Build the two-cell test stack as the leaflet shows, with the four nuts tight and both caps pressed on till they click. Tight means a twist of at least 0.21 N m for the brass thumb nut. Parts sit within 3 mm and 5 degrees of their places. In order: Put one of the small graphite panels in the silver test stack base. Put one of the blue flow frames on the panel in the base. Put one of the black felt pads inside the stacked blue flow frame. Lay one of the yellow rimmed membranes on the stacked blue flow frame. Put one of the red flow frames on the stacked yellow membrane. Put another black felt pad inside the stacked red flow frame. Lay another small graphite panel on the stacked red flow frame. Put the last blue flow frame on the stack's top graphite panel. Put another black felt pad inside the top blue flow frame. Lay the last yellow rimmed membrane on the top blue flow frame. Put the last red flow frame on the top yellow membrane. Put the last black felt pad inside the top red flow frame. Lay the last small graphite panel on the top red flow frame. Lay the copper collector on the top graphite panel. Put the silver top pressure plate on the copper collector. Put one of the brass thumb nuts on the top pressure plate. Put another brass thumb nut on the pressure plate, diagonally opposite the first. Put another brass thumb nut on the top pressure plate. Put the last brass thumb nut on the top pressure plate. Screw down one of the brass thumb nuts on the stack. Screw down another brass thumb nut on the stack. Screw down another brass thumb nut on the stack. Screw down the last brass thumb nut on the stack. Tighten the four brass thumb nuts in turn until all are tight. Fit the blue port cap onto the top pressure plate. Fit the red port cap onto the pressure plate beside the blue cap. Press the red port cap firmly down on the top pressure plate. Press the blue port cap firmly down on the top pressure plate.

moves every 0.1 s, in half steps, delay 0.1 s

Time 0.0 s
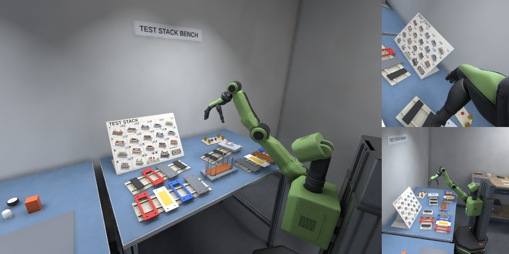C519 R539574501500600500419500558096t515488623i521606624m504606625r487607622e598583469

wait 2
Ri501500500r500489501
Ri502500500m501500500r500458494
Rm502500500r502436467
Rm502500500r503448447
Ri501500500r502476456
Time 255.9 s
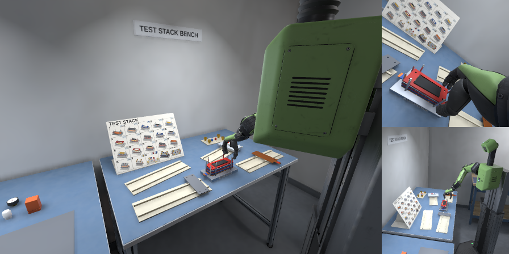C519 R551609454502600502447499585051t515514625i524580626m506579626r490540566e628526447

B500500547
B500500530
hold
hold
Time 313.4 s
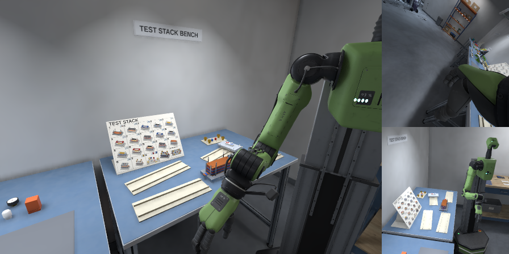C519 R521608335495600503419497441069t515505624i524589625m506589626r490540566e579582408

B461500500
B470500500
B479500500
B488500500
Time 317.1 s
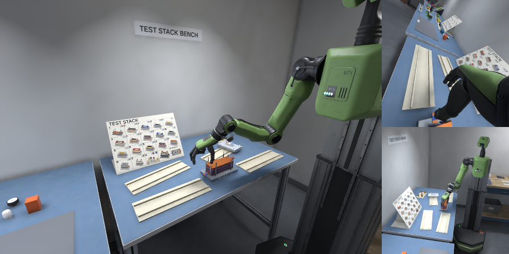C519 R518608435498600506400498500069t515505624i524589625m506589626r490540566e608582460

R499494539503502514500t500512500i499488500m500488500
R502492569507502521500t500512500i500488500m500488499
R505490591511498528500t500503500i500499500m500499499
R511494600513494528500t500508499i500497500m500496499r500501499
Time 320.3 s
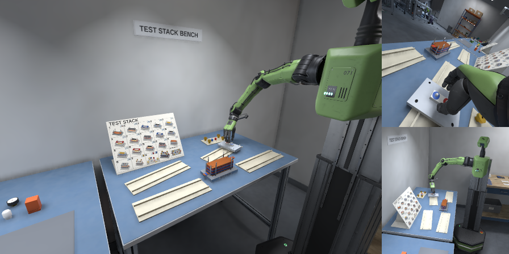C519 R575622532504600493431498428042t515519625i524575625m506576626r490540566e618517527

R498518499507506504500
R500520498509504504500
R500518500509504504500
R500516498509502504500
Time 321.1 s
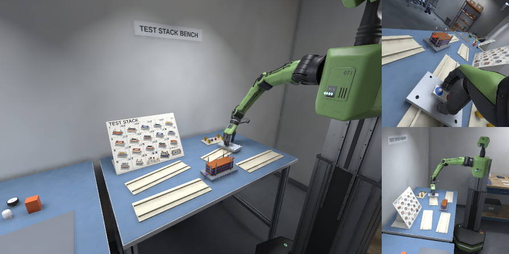C519 R574627532499600502428501430042t515519625i524575625m506576626r490540566e622519527

Rt500509500i500491500m500491500
Rt500513500i500488500m500487500
Rt500512500i500487500m500487500
Rt500511500i500489500m500488500
Rt501506498i499497499m500497498r500500499
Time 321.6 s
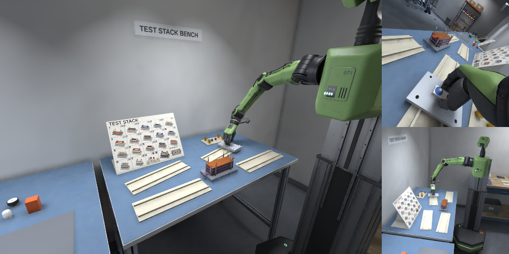C519 R574627532499600502428501430021t515528625i524564626m507564627r490540566e622519527

Rt502517494i498493497m499493496r500500497
Rt503528488i498489495m499489493
Ri498487495r500500497
Rt503528489i498485495m499485494r500500497
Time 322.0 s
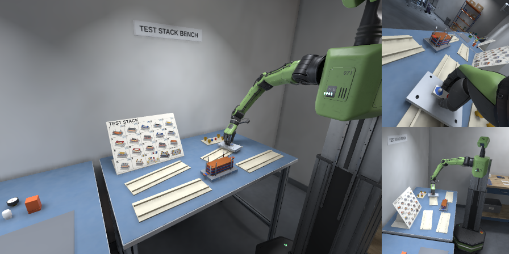C519 R574627532499600502428501430018t515531624i524564625m506564625r490540563e622519527

Rt503527490
Rr500500497
R500496500498500499500r500501497
R500488500495498497500
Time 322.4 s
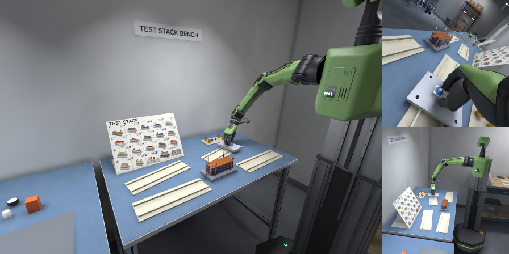C519 R574627532499600501428500430018t515530624i523564625m505563626r490540560e622519527

R498480500492498494500t503528489r500501497
R498478500493494496500
R498478500498488499500
R495480495500484500500r500501499
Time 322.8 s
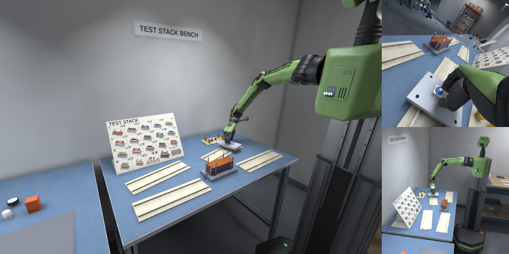C519 R574623532502600497432499427018t515530624i523564625m505563626r490541557e619517527

R487482489502484500500
R474486477501490498500
R456486461499502494500
R443484450494508493500
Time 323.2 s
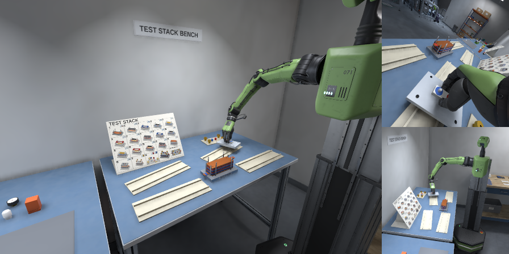C519 R569620527504600497437501423018t515530624i523564625m505563626r490542556e613513526

R439480442495510495500
R439478442495510497500
R441476442494508499500t502527489r500501499
R443476440494508501500
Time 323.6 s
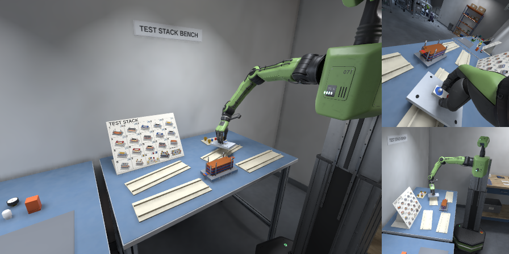C519 R556616515507600493432500427018t515530624i523564625m505563626r490543556e606510525

R445474439495508503500
R446472439495508503500
R450470438495508505500
R452470435496508507500
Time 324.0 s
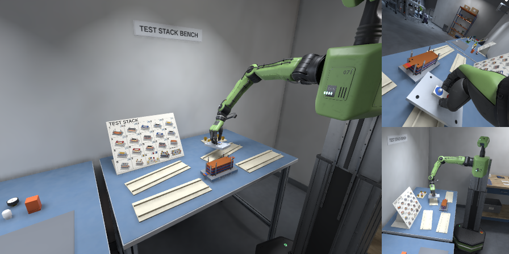C519 R544611501504599489427496431018t515530624i523563625m505563626r490543555e601507524

R454468435496508507500
R458470434496510509500
R463470431496514511500
R471472429497516513500
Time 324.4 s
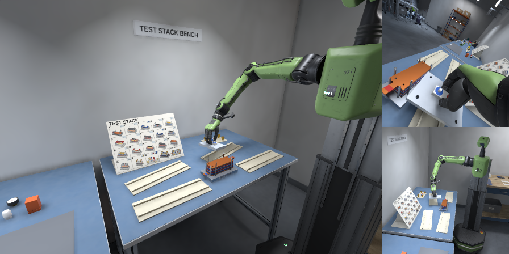C519 R534605487497599486422489438018t515530624i523563625m505563626r490543555e599505523

R482478432497518515500
R494484438500520516500
R502490454499516513500
R503494479499508506500
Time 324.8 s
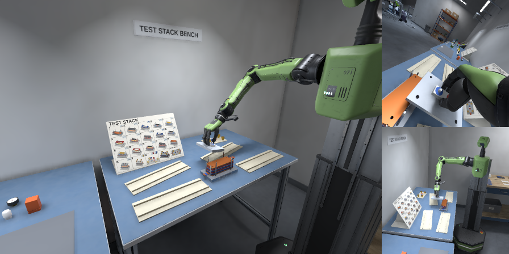C519 R532601474485598487417481448018t515530624i523563625m505563626r490543555e604511524

hold
hold
hold
B500500504
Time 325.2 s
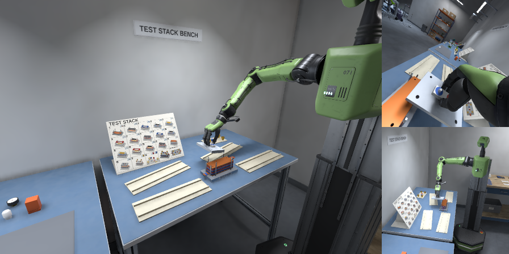C519 R532602474485598487416480449018t515530624i523563625m505563626r490543555e605511524

B500500516
B500500533
R497496495 B500500548
B500500560
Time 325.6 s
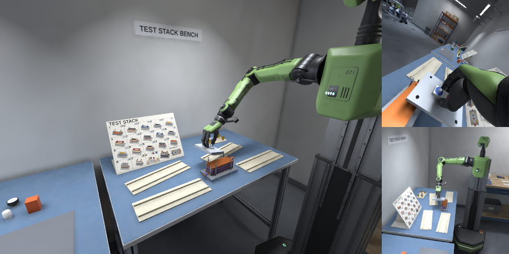C519 R527601463486598486421480442018t515530624i523563625m505563626r490543555e595511519

B500500567
Rt501527490m500486493 B500500568
B500500563
B500500555
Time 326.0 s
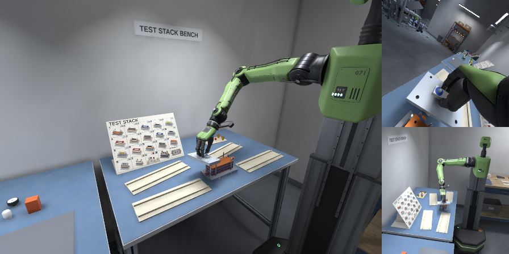C519 R518601435489598483434480428018t514530624i523563625m506563626r490543555e574511504

B500500543
R502498500 B500500527
B501500511
R500498502 B505500501
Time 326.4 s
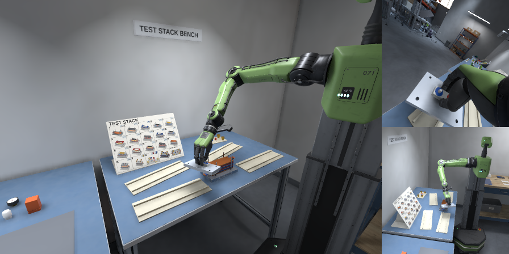C519 R517601422491598483441480422018t513530624i523563625m506563626r490543555e565511496

R500498502 B513500498
Rt503528489 B523500499
B533500500
R494500493500500500500 B541500500
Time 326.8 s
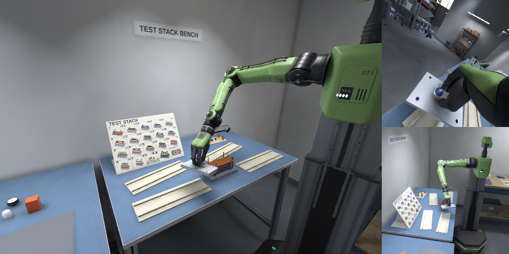C519 R510601417490598482441480422018t513530624i523562625m506563626r490543555e559511491

B548500500
R500498498 B554500500
B560500499
B564500499
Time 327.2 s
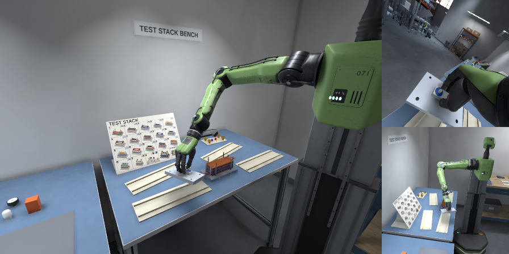C519 R492601403490598482441480422018t513530624i523562625m506563626r490543555e541512476

B567500500
B569500500
B570500500
B570500499
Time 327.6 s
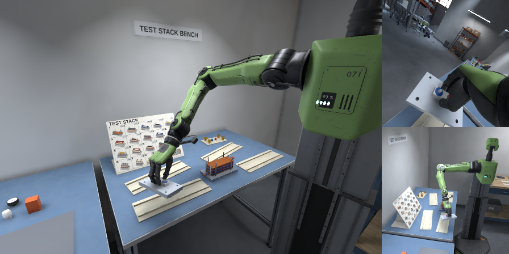C519 R468601384490598482440480422018t513530624i523562625m506563626r490543555e518512458

Rt504528489 B567500500
B564500500
B559500500
B553500499
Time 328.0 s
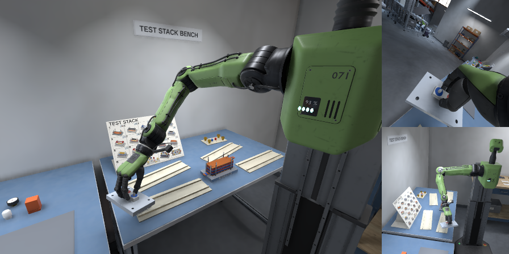C519 R446602367490598482440480422018t514530624i523563625m506563625r490543555e496512440

B547500500
B540500500
B532500500
B522500500
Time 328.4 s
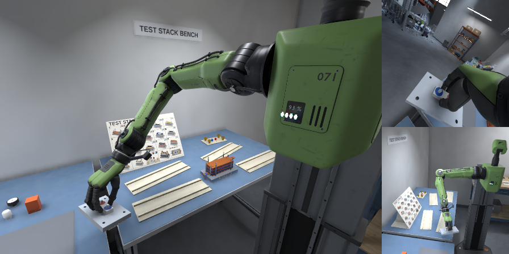C519 R432602355490598482440480422018t514530624i523563625m506563625r490543555e482512429

B513500500
hold
hold
hold
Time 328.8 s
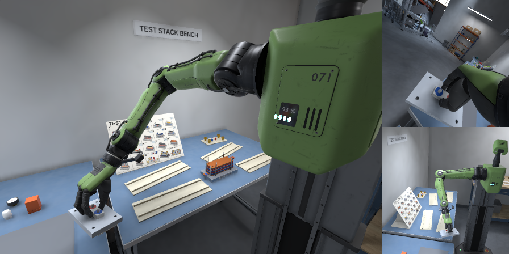C519 R430602354490598482440480422018t514530624i523563625m506563625r490543555e480512427

hold
hold
hold
hold
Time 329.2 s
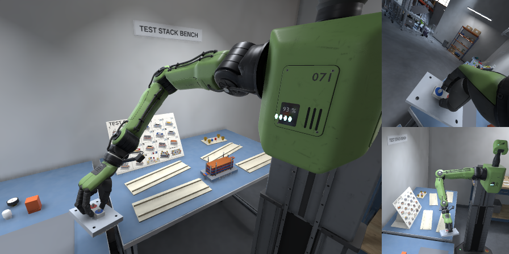C519 R430602354490598482440480422018t514530624i523563625m506563625r490543555e480512427

hold
R502496500
B500500496
B500500490
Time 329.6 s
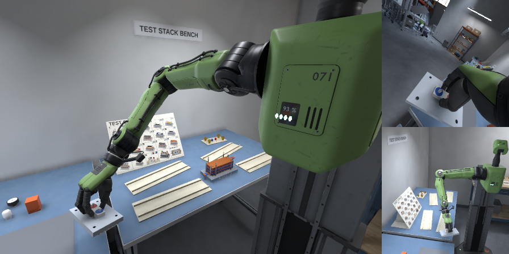C519 R430601354490598482440480422018t514530624i523563625m506563625r490543555e480511428

B500500482
B500500475
B500500469
R500498500t505528489 B500500464
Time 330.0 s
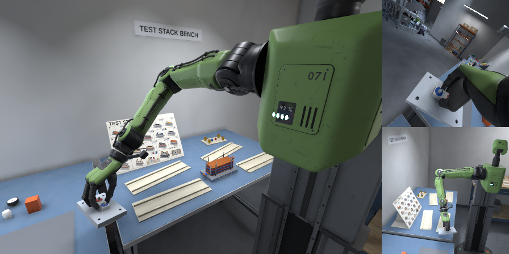C519 R432601364489598483435480427018t514530624i523563625m506563625r490543555e487512434

R500498500 B500500458
B500500453
B500500447
B500500442
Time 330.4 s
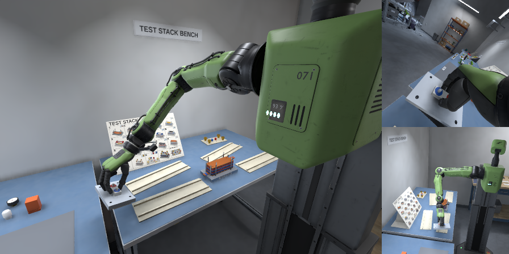C519 R436602384487598485425480437018t515530624i523563625m506563625r490543555e501512445

B500500438
B500500434
B500500429
B500500426
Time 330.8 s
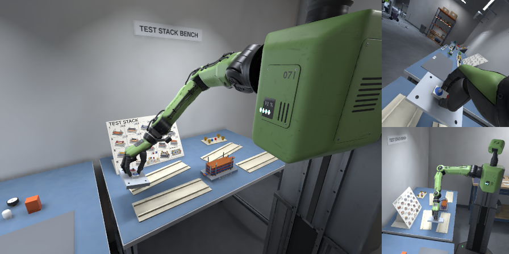C519 R448602410484598488414480453018t515530624i523563625m506563625r490543555e523512457

R502498500 B500500423
B500500420
B500500418
B500500417
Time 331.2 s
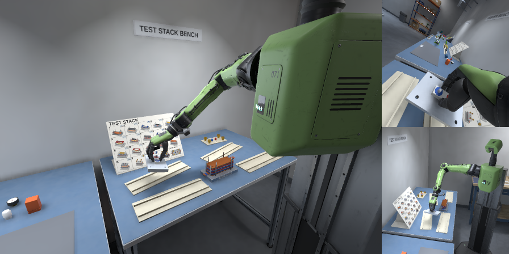C519 R469602438481598492405480474018t515530624i523563625m506563625r490543555e553512465

Rt502528489m500487494 B500500415
B500500414
B500500415
B500500415
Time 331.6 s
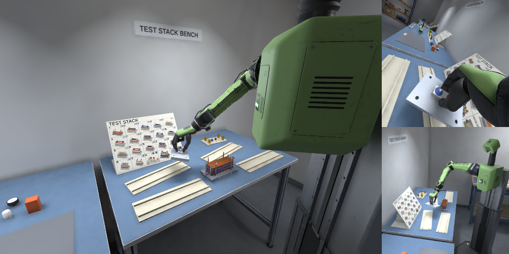C519 R497602461480598497402480499018t515530624i523563625m507563625r490543555e586512466

B500500416
B500500417
B500500419
B500500421
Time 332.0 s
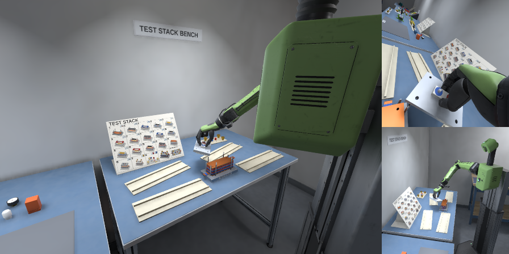C519 R530602476480598502405480524018t515530624i523563625m507563625r490543555e617512459

B500500424
B500500428
R498496499 B500500432
B500500436
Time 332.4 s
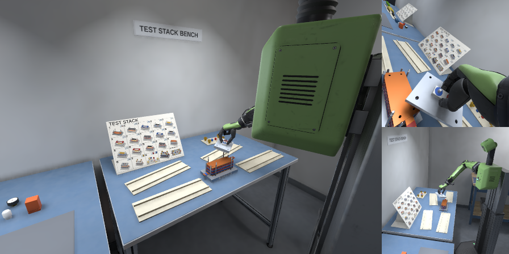C519 R561602482481598506413480544018t515530624i523563625m507563625r490543555e642512447

B500500440
B500500445
B500500451
B500500457
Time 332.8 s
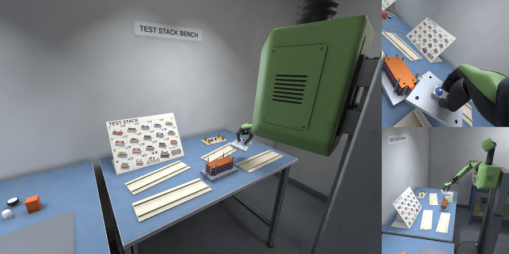C519 R585602482482598509421480558018t515530624i523563625m507563625r490543555e659512433

B500500462
B500500468
R498496499 B500500474
B500500480
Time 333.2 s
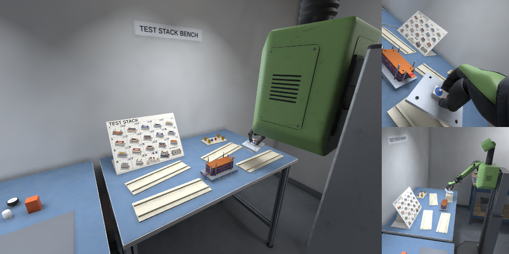C519 R599601480483598511427480566018t515530624i523563625m507563625r490543555e668512424

B500500486
R496496501
hold
hold
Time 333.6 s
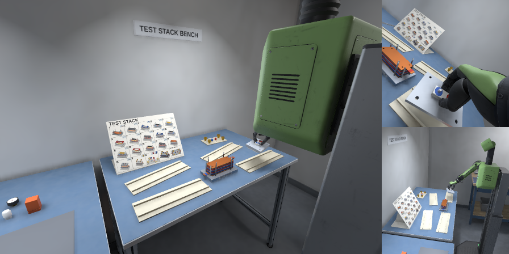C519 R603601479483598512429480568018t515530624i523563625m507563625r490543555e670511422

R498498499
hold
hold
hold
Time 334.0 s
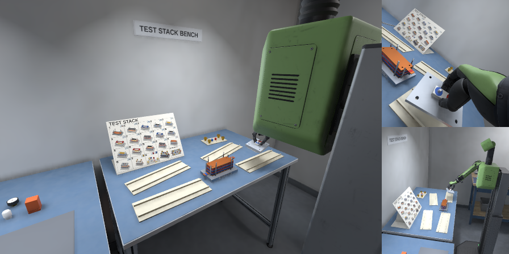C519 R603601479483598512429480567018t515530624i523563625m507563625r490543555e670511422

R496500491502504500500
R491506480504510499500
R484512467506516499500
R479516456508522498500
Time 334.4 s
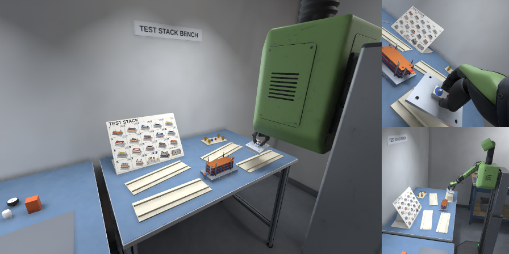C519 R601603475485598515434479572018t515530624i523563625m507563625r490543555e672517417

R474514453506524499500
R472508453504524499500t504528489
R469504454503526497500
R465500457501526498500
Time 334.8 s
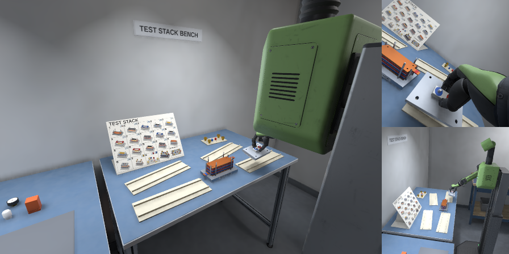C519 R596606466490597521448477582018t515530624i523563625m507563625r490543555e672536401

R460494460500524498500
R453490466498522499500
R446486472496518501500
R440484479494514499500
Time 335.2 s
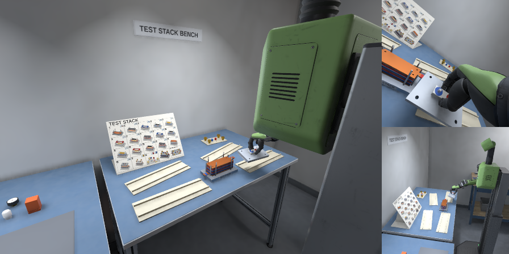C519 R586605458494598521463478590018t515530624i523563625m507563625r490543555e660559384

R433488485493508497500
R425492489491502498500
R419492495489498498500
R416494499487492499500
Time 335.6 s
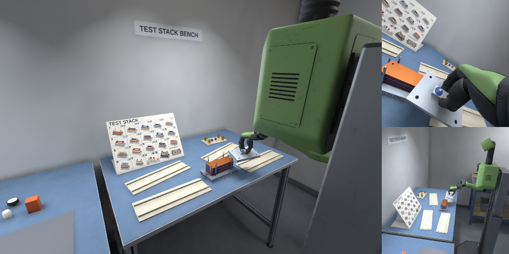C519 R571603456497599515465485593018t515530624i523563625m507563625r490543555e633578377

R414494500487486497500
R416494501489482496500
R418490501489480498500
R422490500489480498500
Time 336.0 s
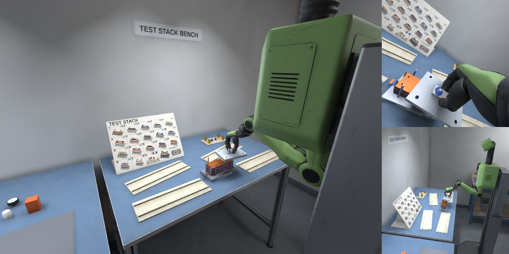C519 R553603456498600506454494589018t515530624i523563625m507563625r490543555e607585379

R438490498491484498500
R460492497494488499500
R481494498
hold
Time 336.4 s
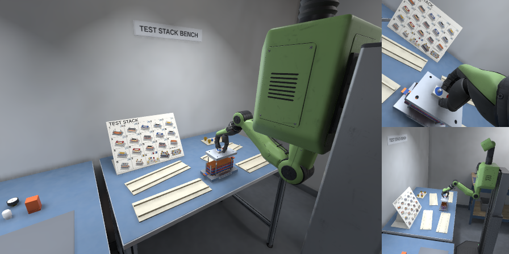C519 R544602456500600501446499584018t515530624i523563625m507563625r490543555e596585382

hold
hold
R500496498
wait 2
R501496498
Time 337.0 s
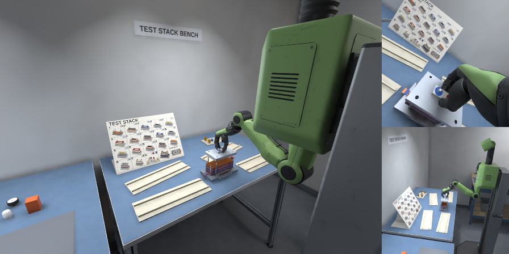C519 R544602456499600501446499584018t515530624i523563625m507563625r490543555e596585382

hold
hold
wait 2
R500500500e497508505
hold
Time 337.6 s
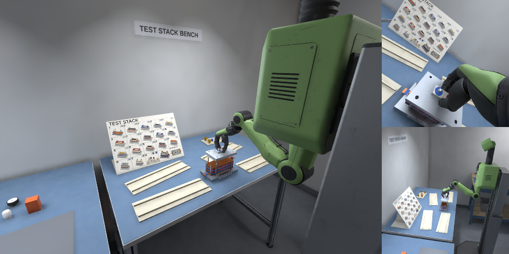C519 R544602456499600501446499584018t515530624i523563625m507563625r490543555e596585382

hold
R500496500500500500500
R500498498
R500496498
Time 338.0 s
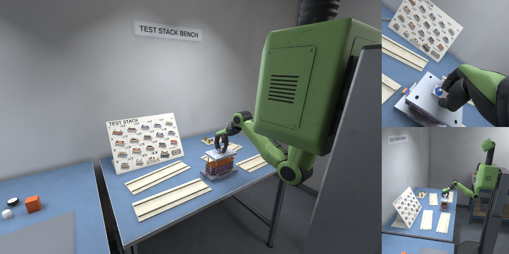C519 R544602456499600501446499584018t515530624i523563625m507563625r490543555e596586382

hold
B500500503
B500500512
B500500522
B500500522
